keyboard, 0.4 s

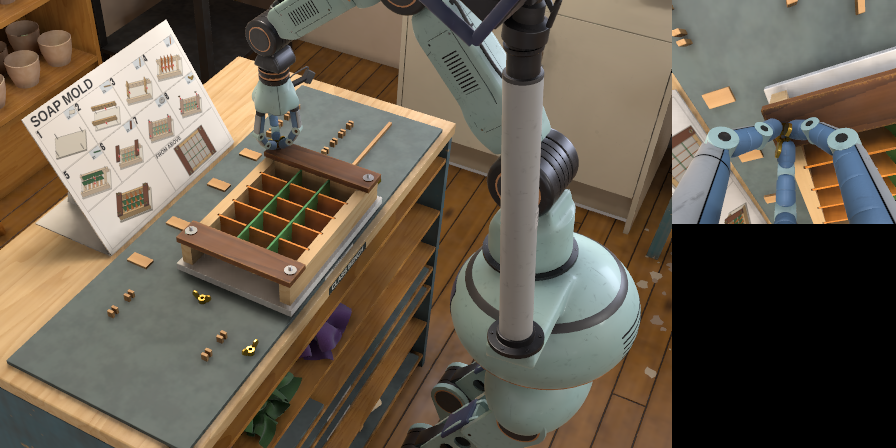R -106 1063 1458, 1 100 1, 24 0 -97, 8, tips 0 -11 146, 8 6 145, -11 9 142. Base. Camera 1168, 1 66 75, 100 -1 0

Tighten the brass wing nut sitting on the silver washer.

> a1 e43 j1 z2 middle -2 -1 0
